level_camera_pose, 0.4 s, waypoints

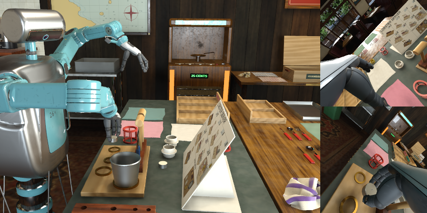R -197 482 1172, -1 100 0, 26 0 97, 31, tips 16 22 124, 21 69 126, 4 68 125. L -132 248 1484, 0 100 0, -99 0 16, 96, tips 15 12 123, 21 -106 124, 4 -106 125. Base. Camera 601, 0 28 96, 100 -1 0
R451620543499600500526500597031t500500500i500500500m500500500 L467562621500600500401500516096t500500500i500500500m500500500 B500500500

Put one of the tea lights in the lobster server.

R449631558500600500518500598017t500513498i500491498m500496499 L467562621499600500401499516096
